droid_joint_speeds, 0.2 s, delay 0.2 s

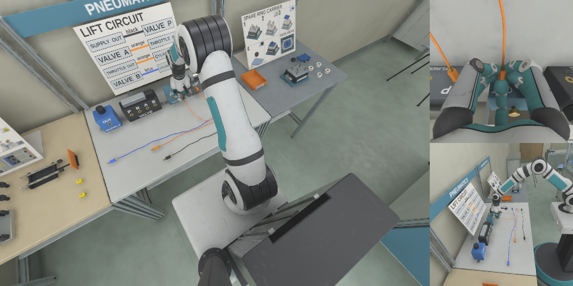R joints 6 42 89 1 41 -43, 690 -62 61, 14 0 -99, 80 58 11, 21, tips 0 -16 144, 20 -4 146, 13 13 145, 12 -17 93, -16 -8 145. Torso joints 664. Base. Camera -1 152 773, 41 -26 -87, -53 -85 0

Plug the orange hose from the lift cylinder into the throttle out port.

[0.00, 0.00, 0.00, 0.00, 0.00, 0.00, 0.87, 0.000, -0.018, 0.028, -0.028, -0.017, 0.000, 0.000, 0.000, 0.000, 0.000, 0.000, 0.000, 0.000, 0.000, 0.000, 0.000, 0.000, 0.000, 0.00]
